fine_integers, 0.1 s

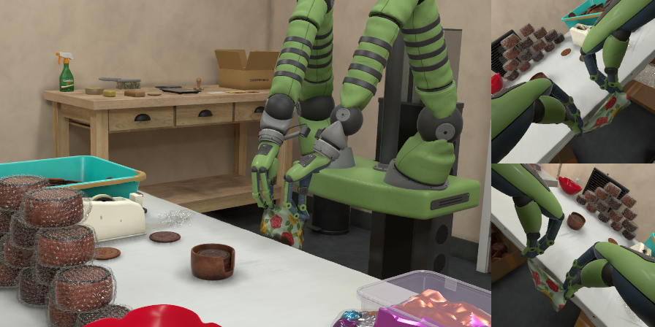R 523 67 75, -9 4 -100, 95 30 -7, 0, tips 14 29 146, 24 42 144, 7 43 144. L 521 184 74, -9 -5 -99, -95 29 8, 0, tips 14 -30 146, 23 -40 143, 6 -41 144. Camera 1652 1312 502, -63 -75 -19, -77 64 3
52310,6708,7536,-18073,-24483,277,0,1438,2940,14631,2395,4154,14386,670,4262,14362,52080,18362,7395,18135,-24377,-262,0,1412,-2971,14614,2330,-3977,14335,580,-4147,14377

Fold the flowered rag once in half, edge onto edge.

52998,6676,3559,-18075,-24483,274,0,1553,4561,14527,2074,3339,13957,610,3756,14077,52928,18466,3526,18162,-24435,-166,0,1574,-4509,14529,2035,-3232,13937,530,-3640,14146
